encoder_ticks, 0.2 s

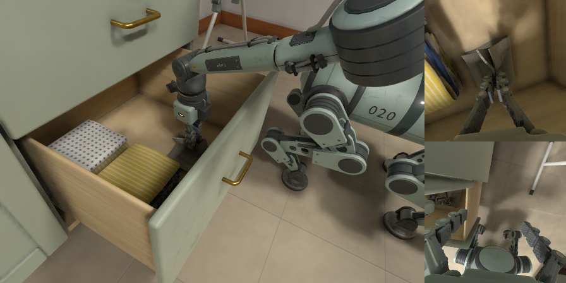R joints 74 7 -80 79 -107 95 -110, 551 73 345, 0 0 -100, 0 -100 0, 116. L joints 30 53 -60 79 69 -61 -167, 476 352 67, -1 -13 -99, -11 -99 13, 5. Torso joints 38. Camera 236 795 545, 28 -67 -68, -88 -47 10
2889,2129,1143,2947,826,3128,793,116,2386,2656,1364,2946,2829,1354,149,5,38

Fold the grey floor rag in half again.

2888,2128,1143,2947,826,3128,793,116,2386,2657,1364,2946,2829,1354,149,4,38
